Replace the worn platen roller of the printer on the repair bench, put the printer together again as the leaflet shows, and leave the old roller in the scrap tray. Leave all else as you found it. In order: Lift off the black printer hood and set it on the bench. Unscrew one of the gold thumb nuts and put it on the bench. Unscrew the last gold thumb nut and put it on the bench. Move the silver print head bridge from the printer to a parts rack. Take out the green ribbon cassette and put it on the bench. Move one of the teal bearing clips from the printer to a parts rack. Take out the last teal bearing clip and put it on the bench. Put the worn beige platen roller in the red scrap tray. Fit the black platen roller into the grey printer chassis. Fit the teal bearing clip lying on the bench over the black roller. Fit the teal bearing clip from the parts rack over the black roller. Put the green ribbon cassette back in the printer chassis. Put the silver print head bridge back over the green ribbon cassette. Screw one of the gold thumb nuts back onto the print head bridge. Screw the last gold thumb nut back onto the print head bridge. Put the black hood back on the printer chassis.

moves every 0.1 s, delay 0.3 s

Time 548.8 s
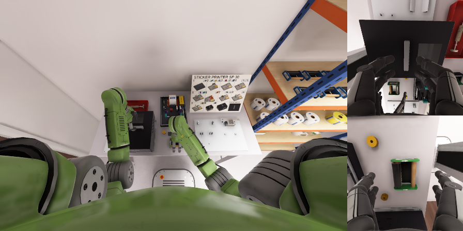C560 R504691308501600500502500400126t518427646i518573646m482574646r482427646e548638245 L436661324499600500499500600046t518531647i518469647m482469646r482531647e449621251 E500560

R500505499t500511500i500491500m500491500r500509500
R501507499t500512500i500488500m500488500r500512500
R501507499t500510500i500488500m500488500r500512500
R501507499t500506500i500488500m500488500r500512500
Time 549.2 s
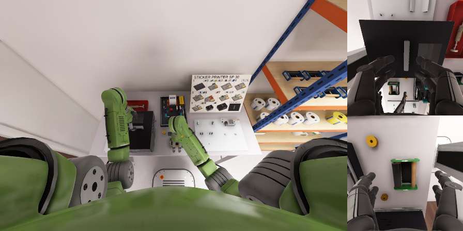C560 R504692308501600500502500400125t518430647i518571647m482572647r482429647e548638245 L436661324499600500499500600046t518531647i518469647m482469646r482531647e449621251 E500560

R500507499t500504500i500488500m500488500r500512500
R500507498t500504500i500495500m500490500r500505500
R500507499t500506500i500495500m500495500r500505500
R501504499t500508500i500496500m500497500r500504500
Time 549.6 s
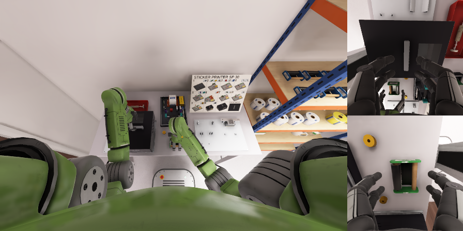C560 R504695308501600500502500400097t518442647i518556647m482556647r482445647e548639245 L436661324499600500499500600046t518531647i518469647m482469646r482531647e449621251 E500560

Rt500500501i500493500m500494500r500507500
Rt500510500i500478498m500478498r500522498
Rt500502500i500499500m500501500r500501500
Rt500502499i500506500m500506500r500494500
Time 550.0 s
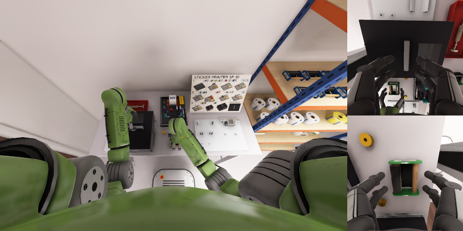C561 R504697308501600500502500400083t518450647i518549647m482548647r482451647e548639245 L436661324499600500499500600046t518531647i518469647m482469646r482531647e449621251 E500560

hold
Ri500505500r500495500
Rm500502500
R500500499
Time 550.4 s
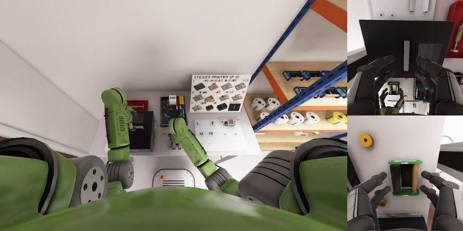C560 R504697308501600500502500400076t518453647i518545647m482545647r482455647e548639245 L436661324499600500499500600046t518531647i518469647m482469646r482531647e449621251 E500560

hold
R500500499
R500500499
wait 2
R500500499
R500502499
R501504499
R501505499
R501505500
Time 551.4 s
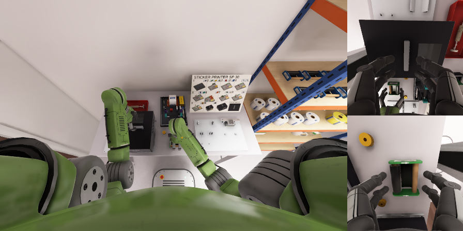C560 R504698308501600500502500400079t518452646i518547647m482547647r482453647e548639245 L436661324499600500499500600046t518531647i518469647m482469646r482531647e449621251 E500560

R500505500
R500504499
R501504498
R501505498
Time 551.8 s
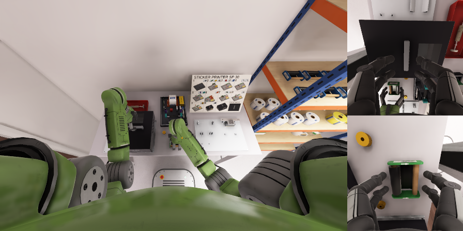C560 R504700308501600500502500400079t518452646i518547647m482547647r482453647e548640245 L436661324499600500499500600046t518531647i518469647m482469646r482531647e449621251 E500560

R501505499
R500503500
hold
R500500499
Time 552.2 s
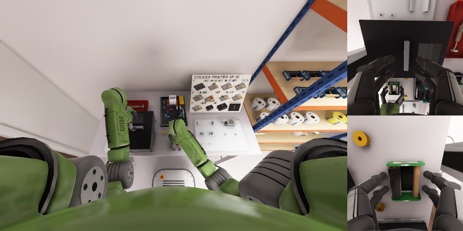C561 R504702308501600500502500400079t518452646i518547647m482547647r482453647e548640245 L436661324499600500499500600046t518531647i518469647m482469646r482531647e449621251 E500560

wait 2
Rt500506500i500495500m500495500r500505500
R501500499
Ri500495500m500495500r500505500
Rt500505500i500495500m500495500r500505500
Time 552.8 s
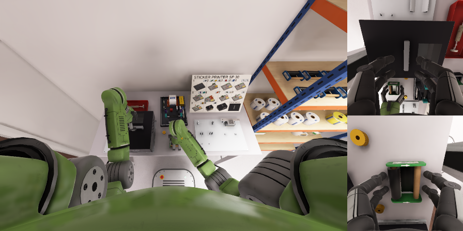C561 R504703308501600500502500400079t518452646i518547647m482547647r482453647e548640245 L436661324499600500499500600046t518531647i518469647m482469646r482531647e449621251 E500560

Rt500505500i500495500m500495500r500505500
Rt500505500i500495500m500495500r500505500
Rt500501500i500498500m500498500r500502500
Rt500508499i500488499m500488499r500512499
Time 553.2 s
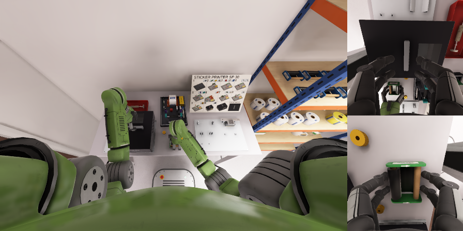C560 R504703308501600500502500400067t518459646i518542647m482542647r482458647e548640245 L436661324499600500499500600046t518531647i518469647m482469646r482531647e449621251 E500560

Rt500515497i500477496m500477496r500522496
Rt500520496i500471493m500471493r500529493
hold
hold
Ri500473494m500473494
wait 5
R500484501
R499470503
R497466511
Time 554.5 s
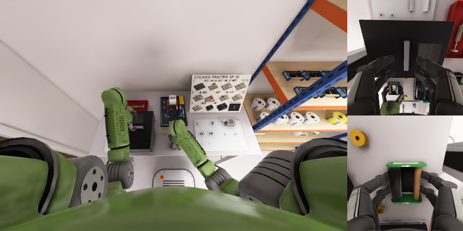C560 R504703308501600500502500400061t518462646i518539646m482538646r482461646e548640245 L436661324499600500499500600046t518531647i518469647m482469646r482531647e449621251 E500560

R497471519
R497475526500499500500
R497478529
R497479530
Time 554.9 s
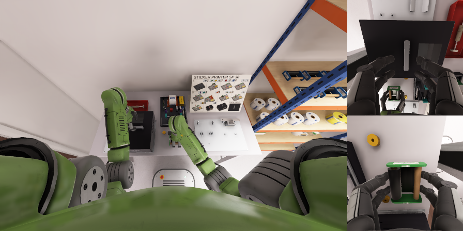C560 R503693312501600501502501400061t518462646i518539646m482538646r482461646e547639247 L436661324499600500499500600046t518531647i518469647m482469646r482531647e449621251 E500560

R498480530
R497484532501499500500
R497490535501498500500
R496495536
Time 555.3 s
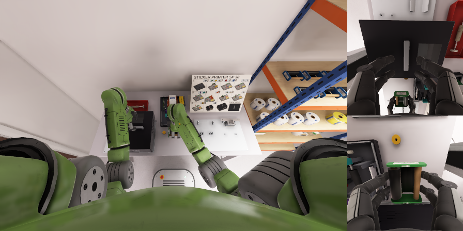C561 R502684323501600500503500400061t518462646i518539646m482538646r482461646e541635256 L436661324499600500499500600046t518531647i518469647m482469646r482531647e449621251 E500560

R497496536500498500500
R496495535
R495495535501498500500
R496498535
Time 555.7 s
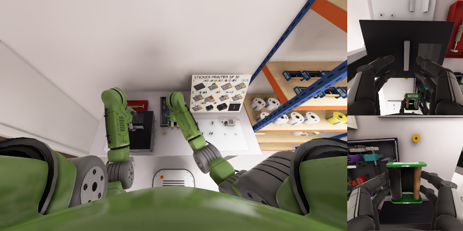C561 R500681338501600500505500400061t518462646i518539646m482538646r482461646e536631269 L436661324499600500499500600046t518531647i518469647m482469646r482531647e449621251 E500560

R498501532
R500501520
hold
R501500499
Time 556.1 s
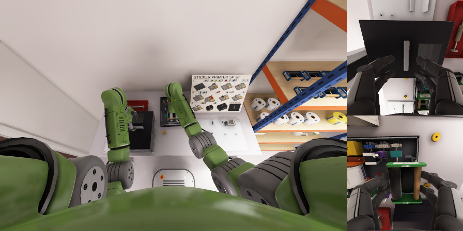C561 R498680353502600500507500400061t518462646i518539646m482538646r482461646e531626282 L436661324499600500499500600046t518531647i518469647m482469646r482531647e449621250 E500560

hold
hold
R500502499
R500505500
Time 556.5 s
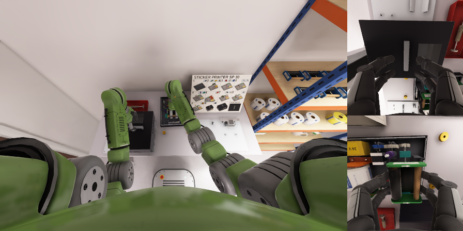C561 R498680356501600501507501400061t518462646i518539646m482538646r482461646e530624286 L436661324499600500499500600046t518531647i518469647m482469646r482531647e449621250 E500560

R500506500
R501505499
R501505498
R501505499
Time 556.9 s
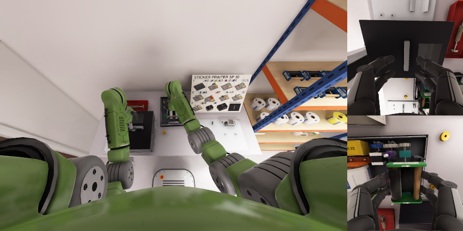C561 R498682357501600501507501400061t518462646i518539646m482538646r482461646e530624286 L436661324499600500499500600046t518531647i518469647m482469646r482531647e449621250 E500560

R501503499
hold
hold
hold
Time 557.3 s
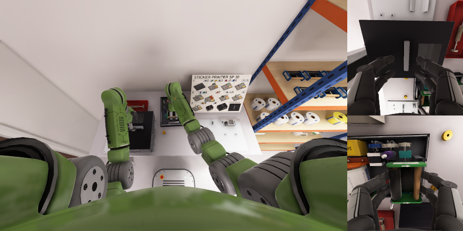C561 R498684357501600501507501400061t518462646i518539646m482538646r482461646e530625286 L436661324499600500499500600046t518531647i518469647m482469646r482531647e449621250 E500560

R501500499
R501501499
R501502500
R501502500
R501502499
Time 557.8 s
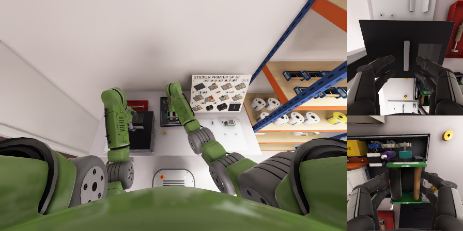C561 R498685357501600501507501400061t518462646i518539646m482538646r482461646e530625286 L436661324499600500499500600046t518531647i518469647m482469646r482531647e449621250 E500560

R501501498
R501501499
R501501499
R501502499
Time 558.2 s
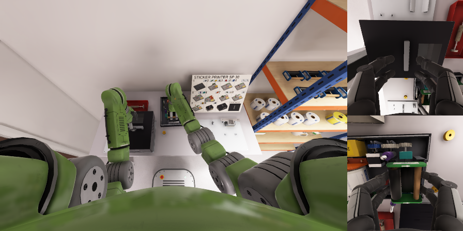C561 R498686357501600501507501400061t518462646i518539646m482538646r482461646e530625286 L436661324499600500499500600046t518531647i518469647m482469646r482531647e449621250 E500560

R501502499
R500502499
R500503499
R500502499
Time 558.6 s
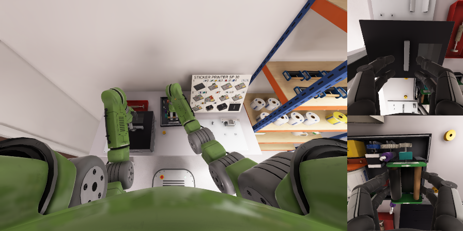C561 R499686357501600501507501400061t518462646i518539646m482538646r482461646e530626286 L436661324499600500499500600046t518531647i518469647m482469646r482531647e449621251 E500560

R500501499
R500501498
R500502499
R500502499
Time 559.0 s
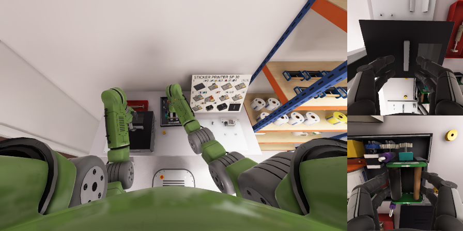C561 R499688357501600501507501400061t518462646i518539646m482539646r482461646e530626286 L436661324499600500499500600046t518531647i518469647m482469646r482531647e449621250 E500560

R500499499
R500498499
hold
hold
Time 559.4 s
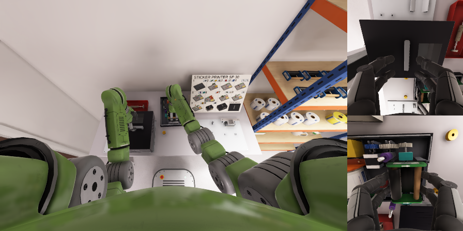C561 R498688357501600501507501400061t518462646i518539646m482538646r482461646e530626287 L436661324499600500499500600046t518531647i518469647m482469646r482531647e449621251 E500560

hold
hold
R500498499t500517497i500477495m500477495r500524495
R500498499t500507499i500490499m500490499r500510499
Rt500499500i500501500m500501500r500499500
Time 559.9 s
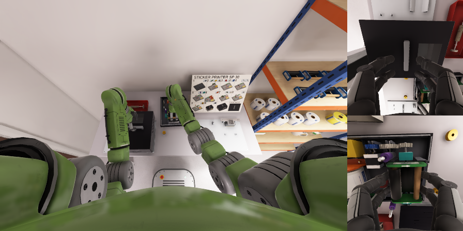C561 R499688357501600501507501400061t518462646i518539646m482539646r482461646e530626286 L436661324499600500499500600046t518531647i518469647m482469646r482531647e449621250 E500560

Rt500499500
Rt500498500i500501500m500501500r500499500
Rt500498500i500502500m500501500r500498500
Rt500496500i500504500m500504500r500496500
R501499499t500494500i500506500m500506500r500494500
hold
